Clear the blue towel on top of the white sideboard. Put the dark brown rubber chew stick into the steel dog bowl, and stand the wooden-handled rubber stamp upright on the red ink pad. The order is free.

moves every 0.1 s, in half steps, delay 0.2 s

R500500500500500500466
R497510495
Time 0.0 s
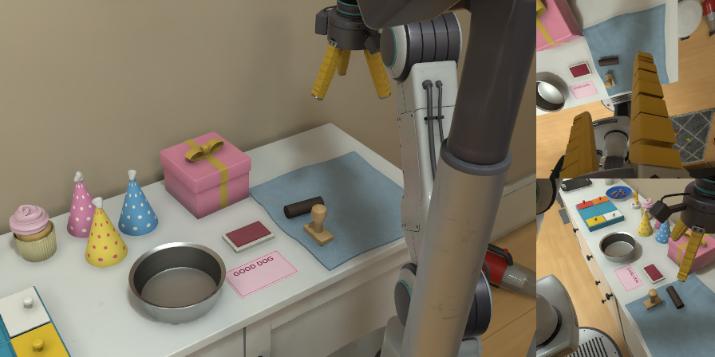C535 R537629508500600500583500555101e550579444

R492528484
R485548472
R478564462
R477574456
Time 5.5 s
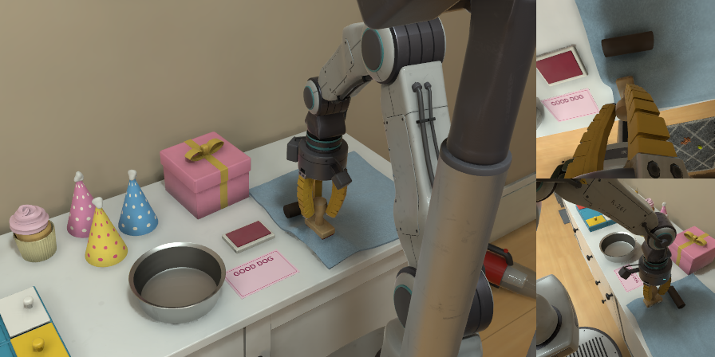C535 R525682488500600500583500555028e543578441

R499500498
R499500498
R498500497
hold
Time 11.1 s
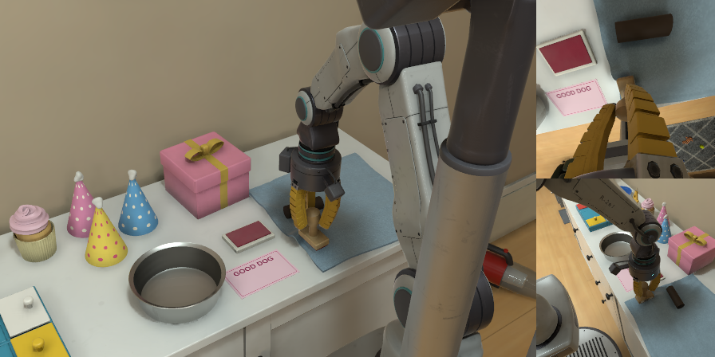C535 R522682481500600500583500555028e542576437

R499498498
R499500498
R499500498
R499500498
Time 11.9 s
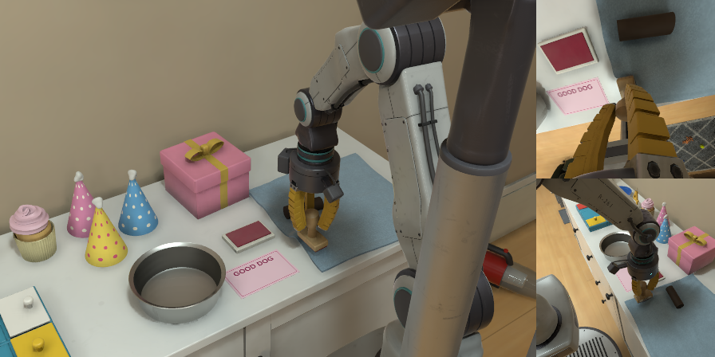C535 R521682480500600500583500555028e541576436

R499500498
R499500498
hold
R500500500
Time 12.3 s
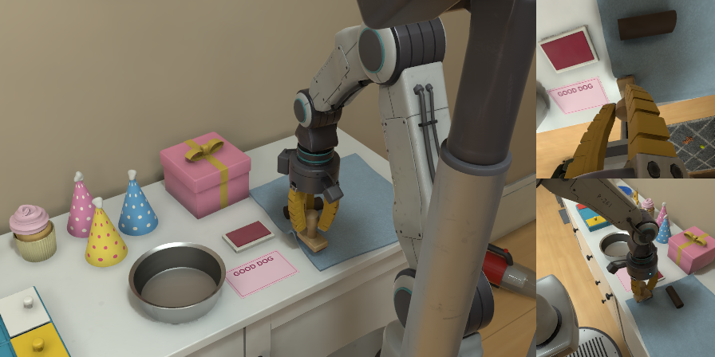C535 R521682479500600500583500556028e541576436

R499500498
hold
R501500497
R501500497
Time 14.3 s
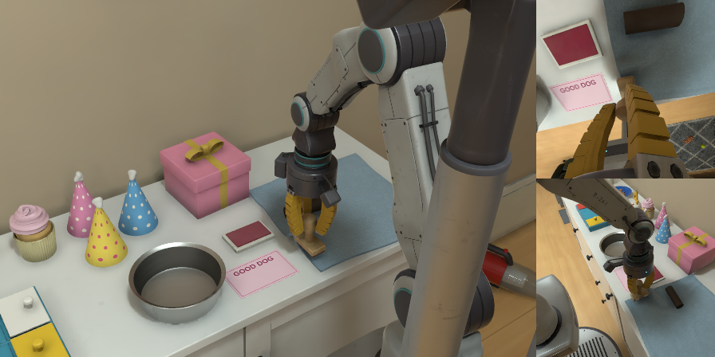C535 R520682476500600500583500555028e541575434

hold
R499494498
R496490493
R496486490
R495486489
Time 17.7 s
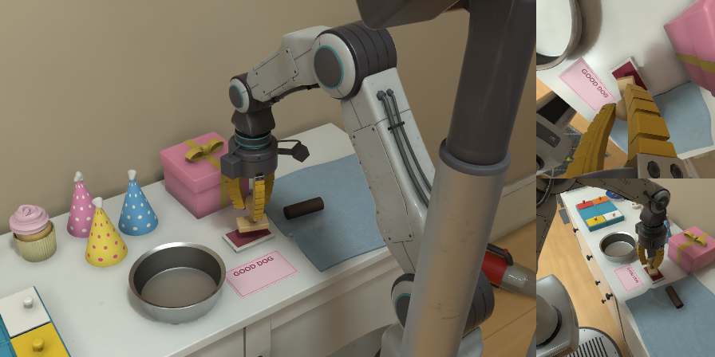C535 R494679486500600500467500594028e527583441

R498502504500480500500
hold
hold
hold
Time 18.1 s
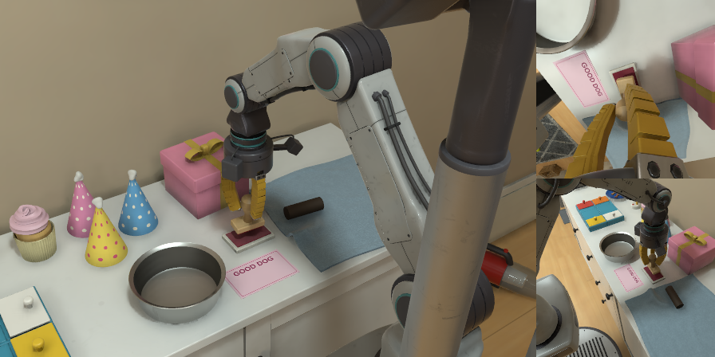C535 R492680487500600500449500586028e527584442

hold
R502508499
R502518499
R503520501
R503514501500500500526
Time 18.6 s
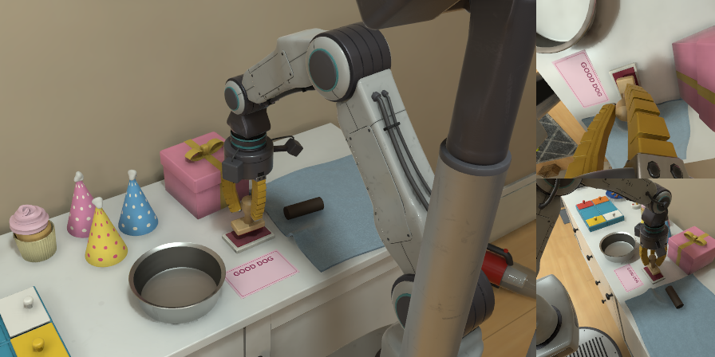C535 R492682487500600500449500586028e526585442

R501506502
hold
hold
R502500499
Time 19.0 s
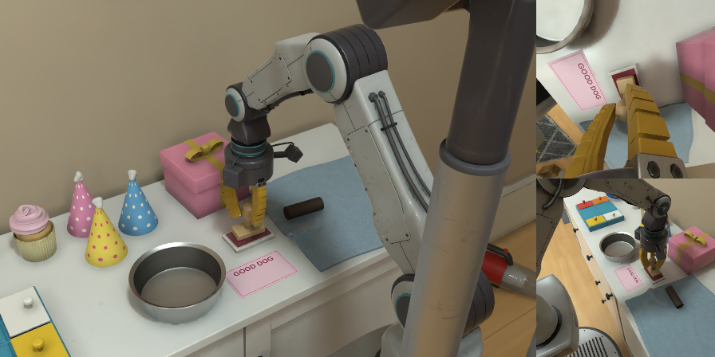C535 R492684487500600500449500586028e526586443

hold
hold
hold
hold
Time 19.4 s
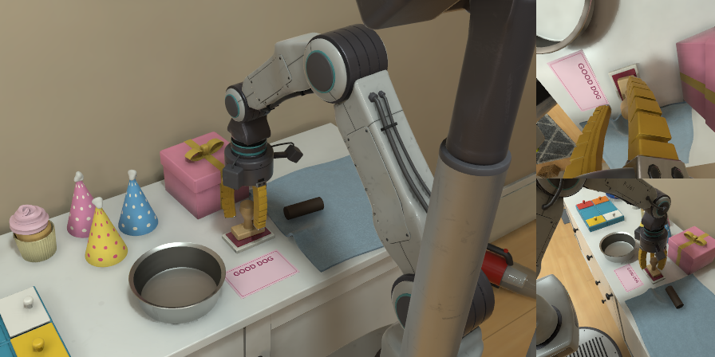C535 R492684487500600500449500586054e526585443

hold
R501478502
R501452502500500500521
R506428506500502500500
R517422513
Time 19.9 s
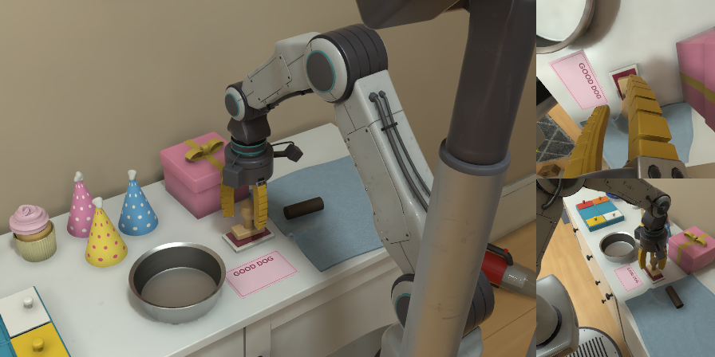C535 R492680487500600500449500586054e527584441

R540446534500502500500
R565476554
R577494565
R577502565500502500500
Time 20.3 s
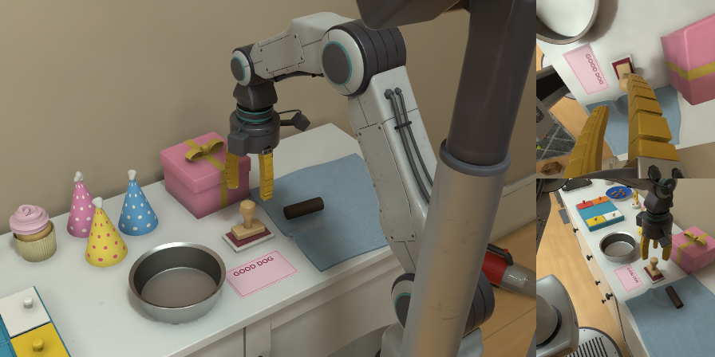C535 R499667492500600500450500587064e533581441

R572514561
R563528555500502500500
R540556534
R517576515500502500500
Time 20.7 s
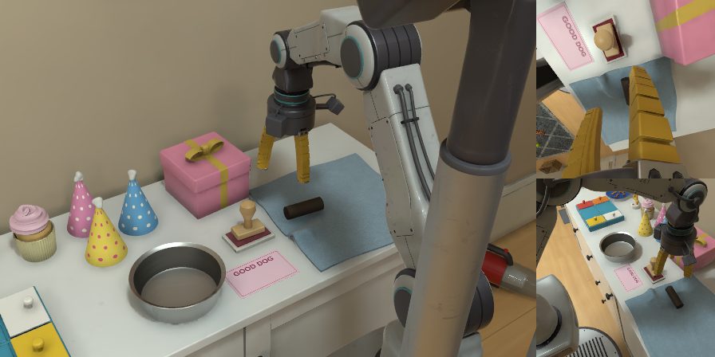C535 R515668505500600500451500587076e539585449

R505570504
R503550501
R500524500
R500508500
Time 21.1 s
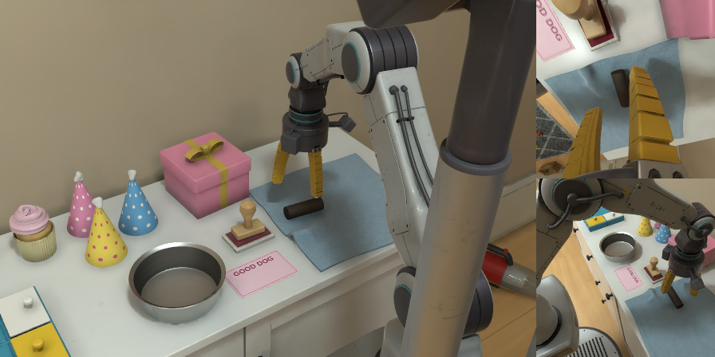C535 R519683509500600499452501588076e538590455

hold
R500500500500502500500
hold
hold
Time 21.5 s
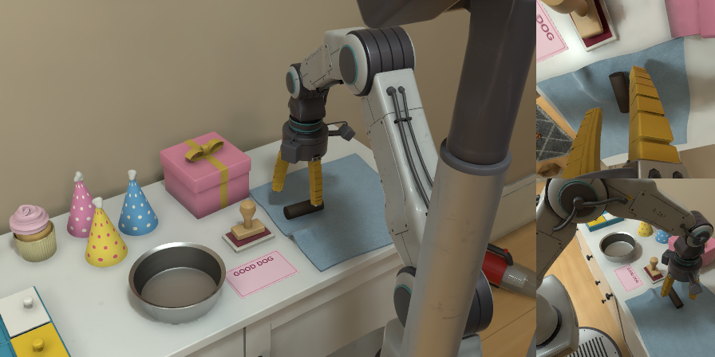C535 R519685509500600500452500588076e538590455

R502522499500502500500
R503546498500504500500
R502550499500506500500
R502540499500506500500
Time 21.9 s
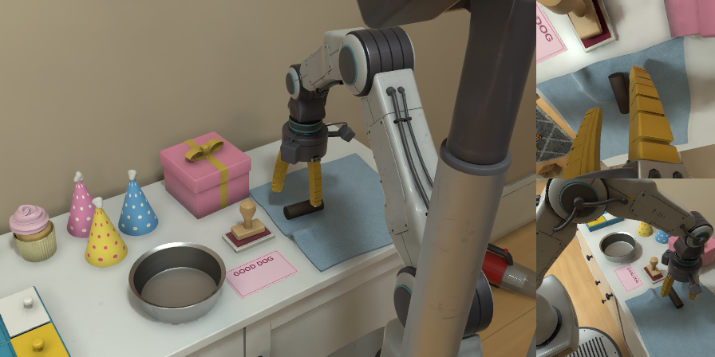C535 R519688509500600500454500589076e538592457

R500524500
hold
hold
R502498499501500502460
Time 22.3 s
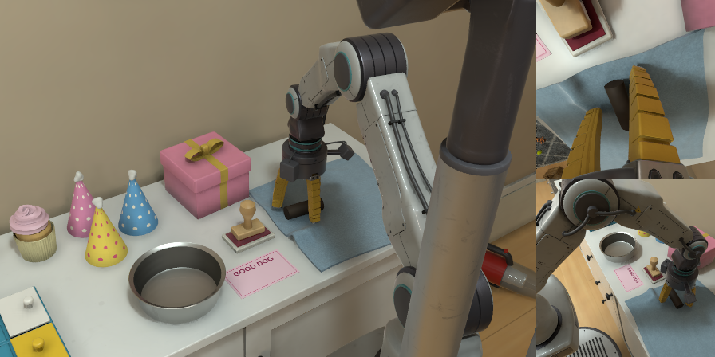C535 R519696509500600499457501590076e537595459

R502498499500500500460
R501500502500500500460
R501500502500500500460
R500500500500500500464
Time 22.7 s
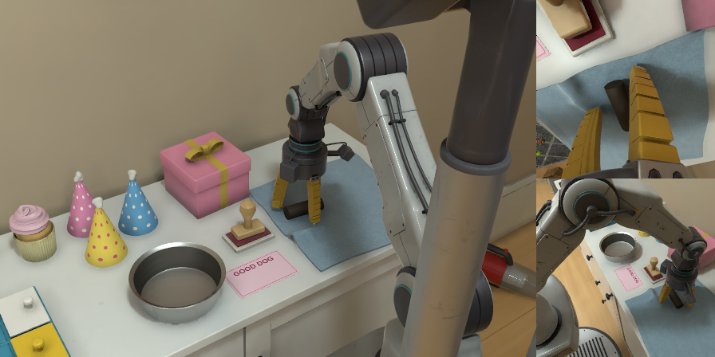C535 R519695508500600500457500590071e537594459

hold
hold
hold
hold
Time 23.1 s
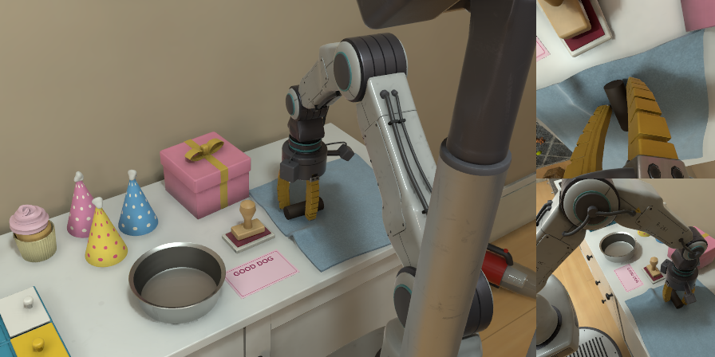C535 R519696509500600500457500590042e537594459

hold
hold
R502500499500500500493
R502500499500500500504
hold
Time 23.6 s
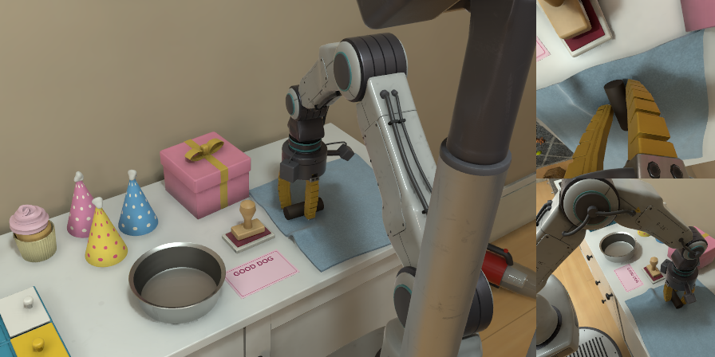C535 R519695508500600500456500590040e537594459

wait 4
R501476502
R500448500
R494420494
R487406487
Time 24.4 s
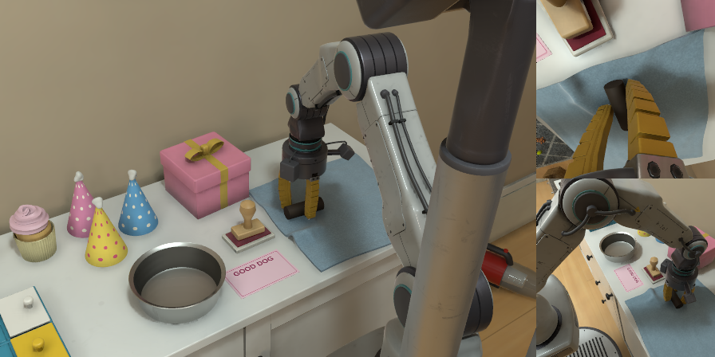C535 R519692509500600500456500590040e538592457

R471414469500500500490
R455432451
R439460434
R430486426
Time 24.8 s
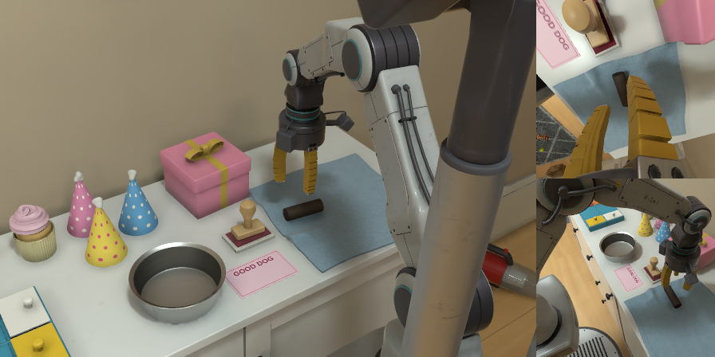C535 R514673503500600501457499590056e537583446

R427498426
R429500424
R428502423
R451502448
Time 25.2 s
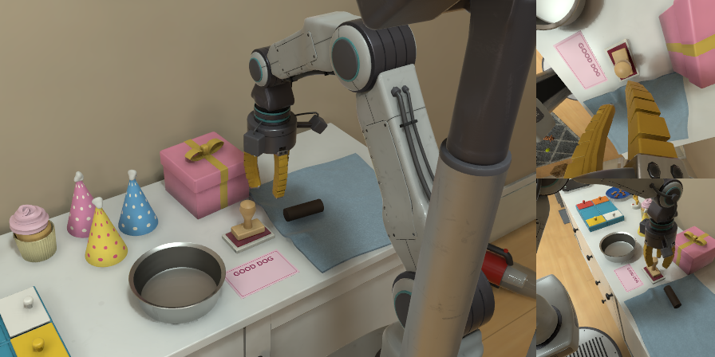C535 R498670487500600500457500590033e531579437

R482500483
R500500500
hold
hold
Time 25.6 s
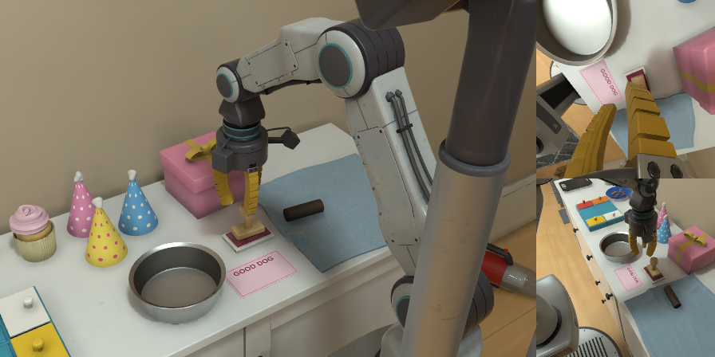C535 R490670478500600500457500590033e529579434

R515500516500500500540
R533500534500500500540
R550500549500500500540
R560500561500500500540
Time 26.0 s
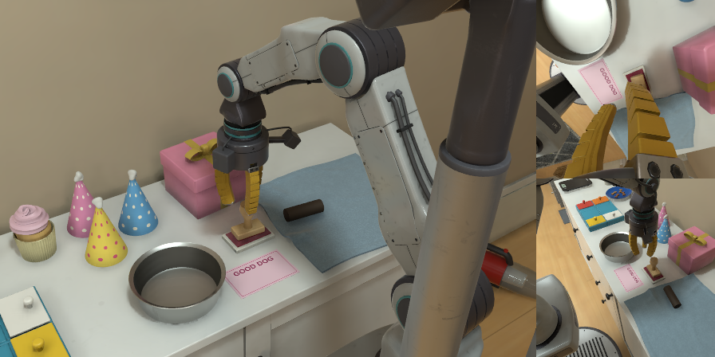C535 R492670481500600500457500590033e530579435

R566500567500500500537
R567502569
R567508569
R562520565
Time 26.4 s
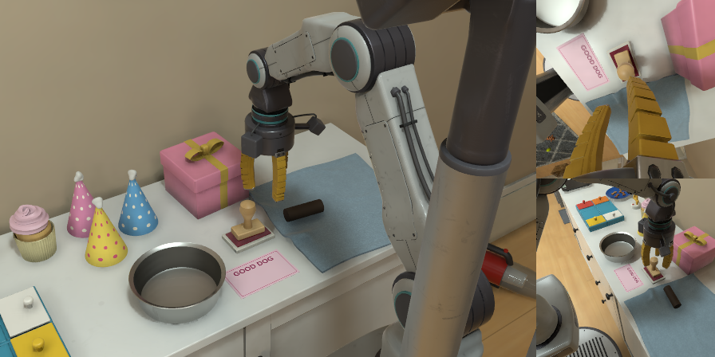C535 R505670494500600500457500590059e535581443

R548544550500498500500
R532564532
R514560515
R502544503
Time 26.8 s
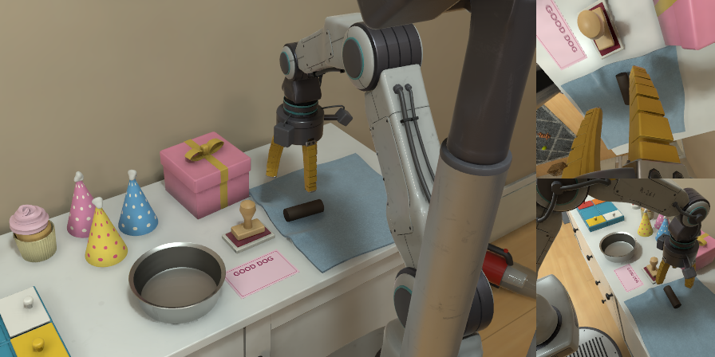C535 R517677506500600499456501590076e539587452

R500524500
hold
hold
hold
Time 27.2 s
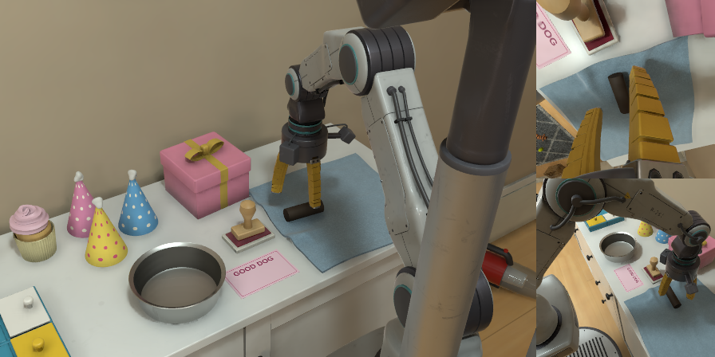C535 R518685507500600500456500590076e538589455

R503524501
R506548498500502500500
R506554498
R503544501
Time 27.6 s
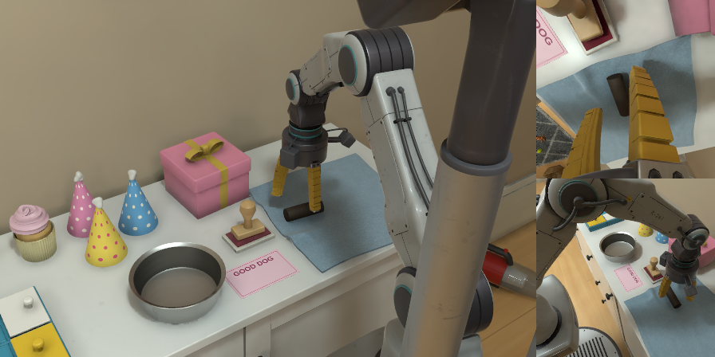C535 R519691507500600500456500590076e538591457

R500526500
hold
hold
R500498500501502502490
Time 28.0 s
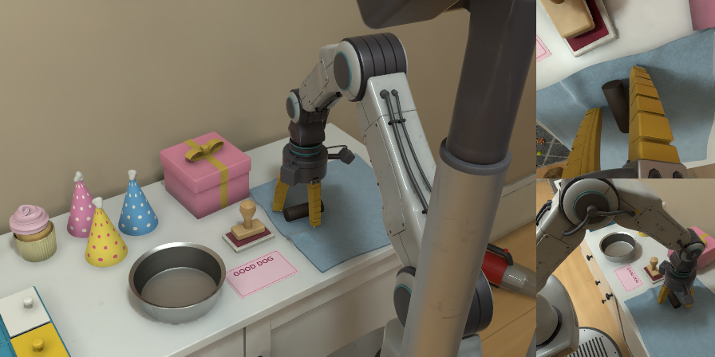C535 R519697507500600500457500590076e537594459

R501500502500502500490
R502500499500500500490
R502500499
hold
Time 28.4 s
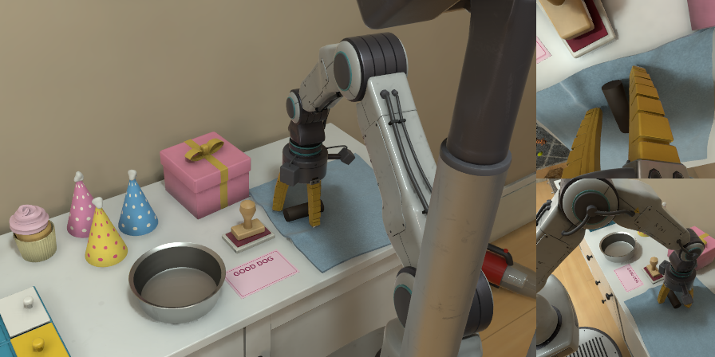C535 R519697507500600500457500590076e537594459

R501500502500500500490
R501500502500500500490
R500500500500500500490
R500500500500500500490
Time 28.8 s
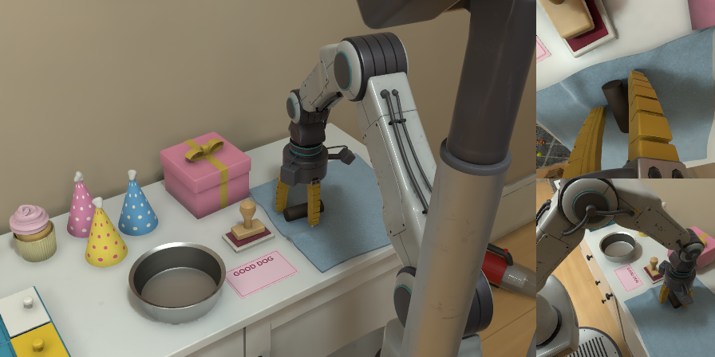C535 R519697507500600500457500590060e537594459

R500500500500500500490
R502500499500500500490
R502500499500500500490
R500498500500500500490
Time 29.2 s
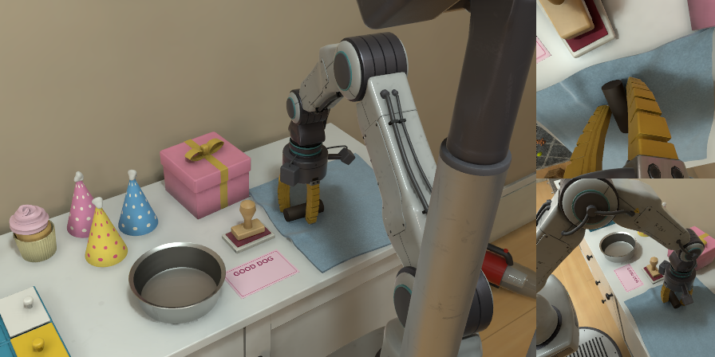C535 R519697507500600500457500590043e537594459

R500500500500500500490
R501500502500500500490
hold
hold
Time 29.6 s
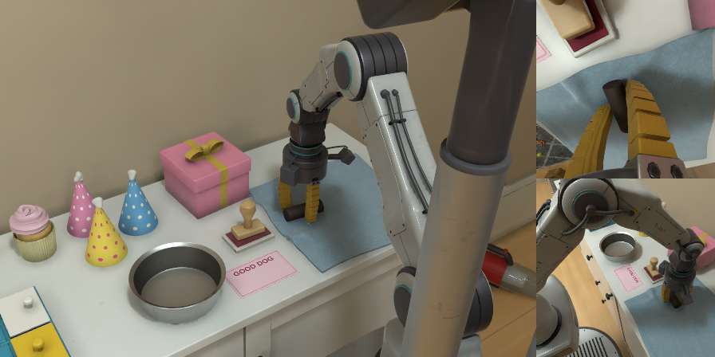C535 R519697507500600500457500590039e537594459

hold
R500476500500500500490
R499448498
R496420493
R490406488
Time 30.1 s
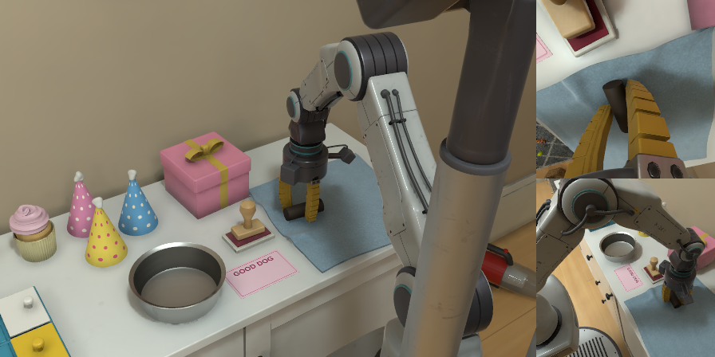C535 R519693507500600500457500590039e538591456

R473410472
R454428453
R438458440
R430486431
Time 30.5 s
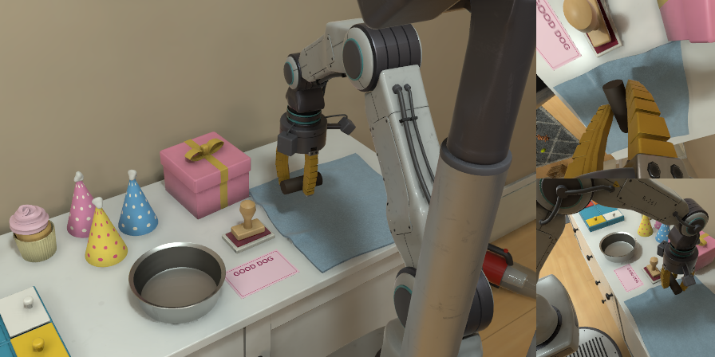C535 R515674503500600501457499590039e538583446

R427498426
R427500426
R427500426
R427500426
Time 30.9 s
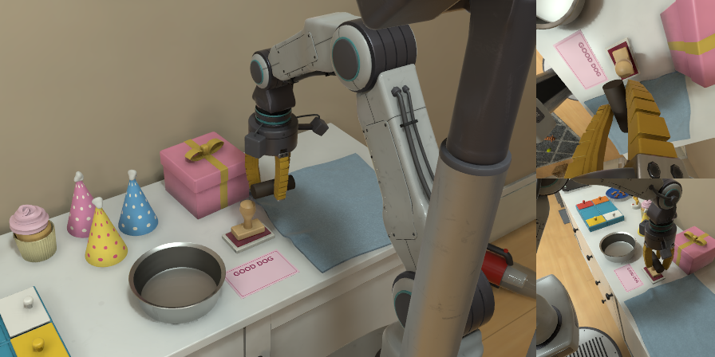C535 R499670487500600500457500590039e531579437

R427500426
R427500426
R427502426
R427506426
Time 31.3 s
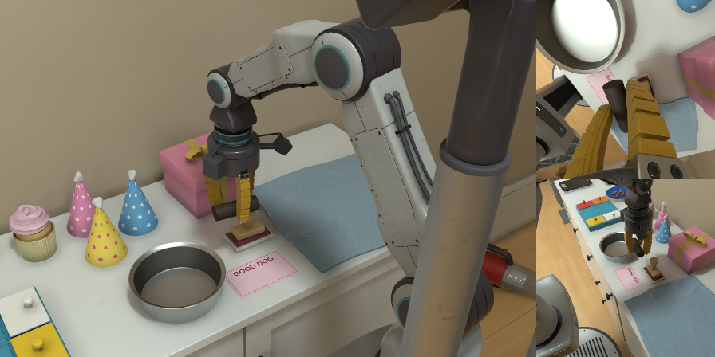C535 R482670470500600500457500590039e525579429

R430520431
R439536441
R460544464
R482542483
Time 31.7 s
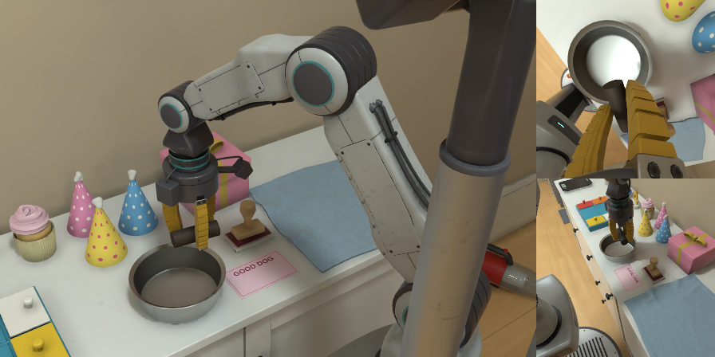C535 R466674454500600500457500590039e515582424

R495526496
R500508500
hold
hold
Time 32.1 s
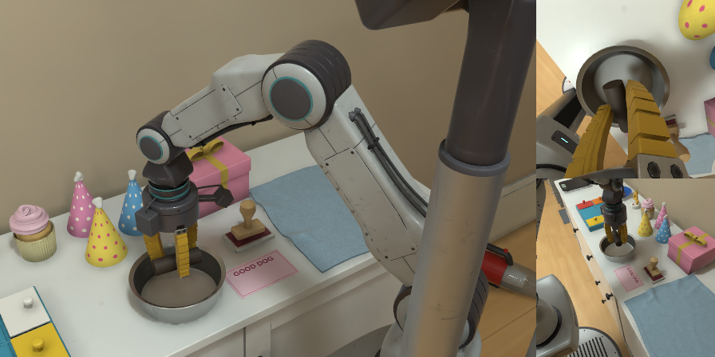C535 R462681450500600500457500590039e512584424

hold
hold
hold
R502498503
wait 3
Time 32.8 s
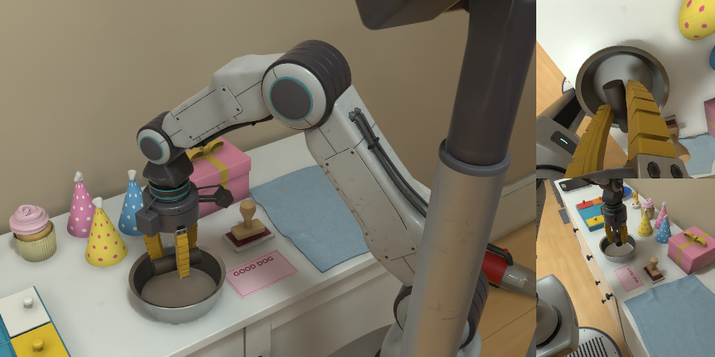C535 R462680450500600500457500590039e512584424

R503518501
R501540502
R499556503
R499558503
R501548502
